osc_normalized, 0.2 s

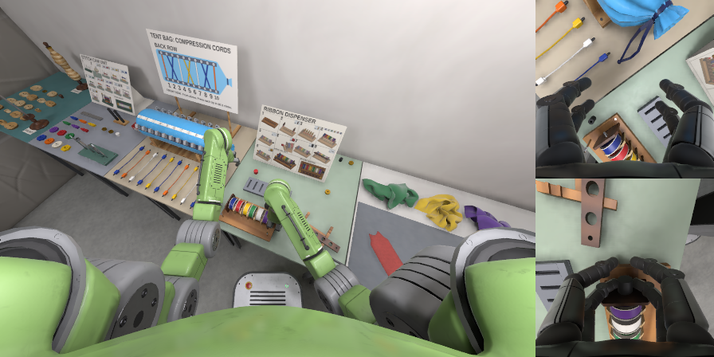R 368 -43 56, -2 -5 -100, -92 40 0, 15, tips 18 -16 146, 18 15 146, -18 17 147, -18 -17 147. L 600 204 150, 29 15 -94, 49 -87 1, 95, tips 18 56 147, 18 -55 146, -18 -55 147, -18 57 147. Base. Head 0 57. Camera 103 0 817, 54 0 -84, 0 -100 0

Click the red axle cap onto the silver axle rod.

[0.000, 0.000, 0.000, 0.000, 0.000, 0.000, 0.76, 0.000, 0.000, 0.000, 0.000, 0.000, 0.000, 0.000, -0.006, -0.006, 0.000, 0.001, -0.006, 0.042, -0.111, -0.046, 0.088, -0.152, -0.098, -0.38, 0.000, -0.026, 0.003, 0.000, 0.030, 0.002, 0.000, 0.031, 0.002, 0.000, -0.031, 0.003, 0.000, 0.000, 0.000, 0.000, 0.000]
